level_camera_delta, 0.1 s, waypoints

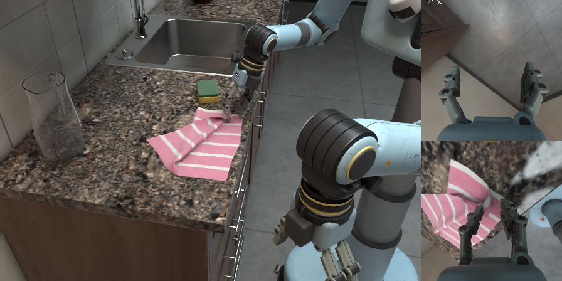R 58 650 998, -31 95 -7, 87 31 38, 34. L 134 503 348, 0 100 0, 53 0 -85, 104. Camera 677, -1 60 80, 100 1 0

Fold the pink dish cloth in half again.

R501495500500500501499 L500500500
